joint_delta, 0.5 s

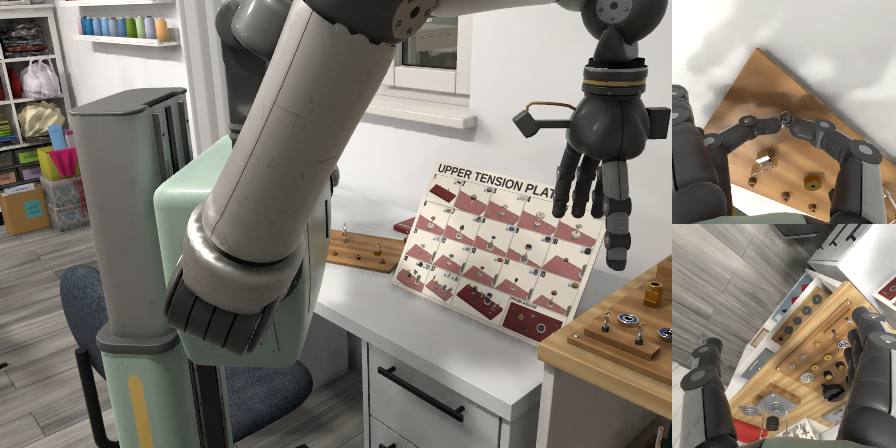R joints 155 18 -123 94 -84 59 60, 467 -131 376, 0 0 -100, 0 100 0, 126, tips 0 -75 145, 23 74 147, 0 74 147, -23 74 147. L joints 32 125 -120 72 -9 46 -99, -103 813 22, 0 0 -100, 97 25 0, 7, tips 0 15 129, 23 -94 137, 0 -10 130, -23 -92 138. Torso joints 565. Base. Camera 261 -788 629, -12 93 -35, 99 11 -4

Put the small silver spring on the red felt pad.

L489509509505499507500493t500499499i500500500m500502498r500500500
